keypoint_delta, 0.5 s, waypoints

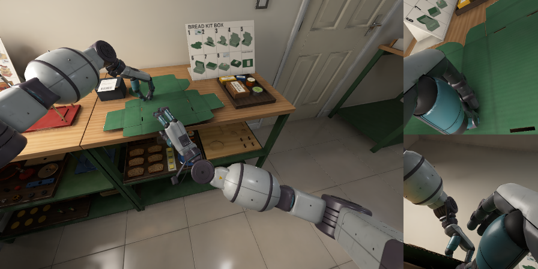R -165 417 451, -67 19 72, -6 -98 20, 63, tips 22 16 153, 29 99 155, 6 100 154. L -285 446 685, 0 100 -1, -80 0 -61, 4, tips 21 -45 153, 30 -70 154, 6 -70 154. Base. Camera 1319, 0 73 69, 100 0 0

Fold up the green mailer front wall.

R499490510498497498498506498t499501500i500500500m500500500 L499506500498500498505500503t500501500i500499500m500500500 B500500500
